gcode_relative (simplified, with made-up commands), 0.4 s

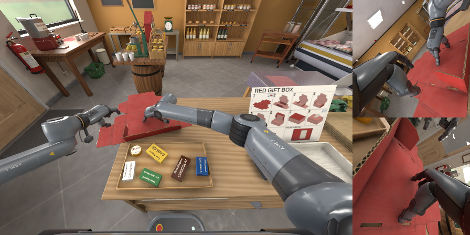R 641 146 836, 35 1 -94, 3 100 3, 72, tips 17 -13 121, 29 107 123, 6 44 75, -13 40 67. L 550 329 942, 48 -6 -88, -78 43 -46, 37, tips 17 -11 124, 27 -85 125, 6 -44 75, -13 -41 67. Base. Head 0 46. Camera 126 -1 1382, 70 0 -72, 0 -100 0

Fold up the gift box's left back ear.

T1 G91 G1 X0.0 Y0.0 Z0.0 A0.0 B0.0 C0.0 S57.0
T2 G91 G1 X41.0 Y35.1 Z-8.5 A0.5 B-6.0 C-13.4 S28.7
T2 M100 (thumb) 0.0 -3.3 -0.2
T2 M100 (index) 0.1 3.9 0.0
